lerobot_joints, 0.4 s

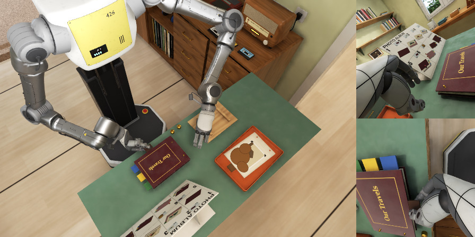R joints -12 23 -24 115 -150 56 -24, 426 -66 41, 68 70 -21, -13 -17 -98, 0, tips 17 43 132, 17 66 136, 7 48 68, -11 47 60. L joints 40 58 -80 108 -5 -15 67, 573 119 119, 22 -27 -94, -60 72 -35, 36, tips 14 -24 134, 26 -76 135, 7 -77 135, -11 -44 71. Torso joints 847. Base. Camera 851 -241 1108, -38 32 -87, 63 78 1
{"right_j1.pos": -11.6, "right_j2.pos": 23.1, "right_j3.pos": -23.8, "right_j4.pos": 114.9, "right_j5.pos": -149.9, "right_j6.pos": 55.7, "right_j7.pos": -23.9, "right_grip.pos": 0, "right_thumb_x.pos": 17.5, "right_thumb_y.pos": 43.0, "right_thumb_z.pos": 132.4, "right_index_x.pos": 17.3, "right_index_y.pos": 65.5, "right_index_z.pos": 135.7, "right_middle_x.pos": 7.0, "right_middle_y.pos": 48.5, "right_middle_z.pos": 68.1, "right_ring_x.pos": -10.8, "right_ring_y.pos": 46.7, "right_ring_z.pos": 60.4, "left_j1.pos": 40.4, "left_j2.pos": 57.9, "left_j3.pos": -79.7, "left_j4.pos": 108.0, "left_j5.pos": -4.8, "left_j6.pos": -14.8, "left_j7.pos": 67.0, "left_grip.pos": 35, "left_thumb_x.pos": 14.2, "left_thumb_y.pos": -24.4, "left_thumb_z.pos": 134.4, "left_index_x.pos": 25.6, "left_index_y.pos": -76.4, "left_index_z.pos": 135.3, "left_middle_x.pos": 7.0, "left_middle_y.pos": -76.9, "left_middle_z.pos": 135.4, "left_ring_x.pos": -10.7, "left_ring_y.pos": -43.7, "left_ring_z.pos": 71.4, "t1.pos": 846.6, "forward.pos": 0.0, "left.pos": 0.0, "turn_left.pos": 0.0}

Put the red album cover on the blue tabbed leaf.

{"right_j1.pos": -5.1, "right_j2.pos": 19.9, "right_j3.pos": -24.2, "right_j4.pos": 116.9, "right_j5.pos": -156.0, "right_j6.pos": 78.2, "right_j7.pos": -16.9, "right_grip.pos": 10, "right_thumb_x.pos": 15.8, "right_thumb_y.pos": 32.7, "right_thumb_z.pos": 133.9, "right_index_x.pos": 15.8, "right_index_y.pos": 71.8, "right_index_z.pos": 134.5, "right_middle_x.pos": 7.1, "right_middle_y.pos": 46.8, "right_middle_z.pos": 77.1, "right_ring_x.pos": -10.7, "right_ring_y.pos": 43.9, "right_ring_z.pos": 69.8, "left_j1.pos": 40.4, "left_j2.pos": 57.9, "left_j3.pos": -79.7, "left_j4.pos": 108.0, "left_j5.pos": -4.8, "left_j6.pos": -14.8, "left_j7.pos": 67.0, "left_grip.pos": 35, "left_thumb_x.pos": 14.3, "left_thumb_y.pos": -24.0, "left_thumb_z.pos": 134.5, "left_index_x.pos": 26.0, "left_index_y.pos": -76.5, "left_index_z.pos": 135.3, "left_middle_x.pos": 7.0, "left_middle_y.pos": -77.0, "left_middle_z.pos": 135.4, "left_ring_x.pos": -10.7, "left_ring_y.pos": -43.7, "left_ring_z.pos": 71.5, "t1.pos": 846.6, "forward.pos": 0.0, "left.pos": -0.2, "turn_left.pos": 0.0}
